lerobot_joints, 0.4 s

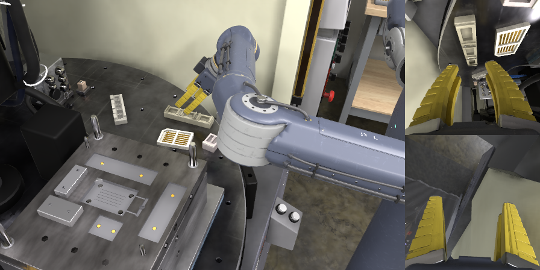R joints -4 136 -6 80 -78 108 134, 429 -639 344, 0 0 -100, 0 100 0, 110. L joints 100 -6 -99 89 -141 88 -123, 610 -225 75, 54 -18 -82, 32 95 0, 55. Camera 533 632 750, 3 -73 -69, -100 -4 0
{"right_j1.pos": -4.2, "right_j2.pos": 135.7, "right_j3.pos": -5.9, "right_j4.pos": 79.9, "right_j5.pos": -77.8, "right_j6.pos": 108.1, "right_j7.pos": 134.2, "right_grip.pos": 100, "left_j1.pos": 99.8, "left_j2.pos": -6.1, "left_j3.pos": -98.7, "left_j4.pos": 89.3, "left_j5.pos": -140.8, "left_j6.pos": 87.8, "left_j7.pos": -122.7, "left_grip.pos": 50}

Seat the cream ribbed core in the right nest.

{"right_j1.pos": -4.2, "right_j2.pos": 135.7, "right_j3.pos": -5.9, "right_j4.pos": 79.9, "right_j5.pos": -77.8, "right_j6.pos": 108.1, "right_j7.pos": 134.2, "right_grip.pos": 100, "left_j1.pos": 97.0, "left_j2.pos": -7.1, "left_j3.pos": -100.6, "left_j4.pos": 86.6, "left_j5.pos": -142.3, "left_j6.pos": 85.2, "left_j7.pos": -122.1, "left_grip.pos": 50}
